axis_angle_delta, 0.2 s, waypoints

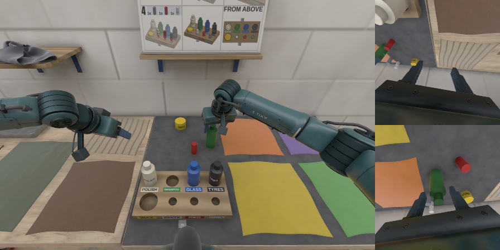R 604 -105 950, 33 6 -94, -18 98 0, 57. L 503 231 1015, 56 -15 -82, 26 97 0, 70. Base. Head 0 39. Camera 115 0 1365, 78 0 -63, 0 -100 0

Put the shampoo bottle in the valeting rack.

right position: 0.6 0.2 -2.1; rotation: 0.99 -0.01 0.15 0.1
left position: 0.0 0.0 0.0
base: 0.0 0.0 0.0
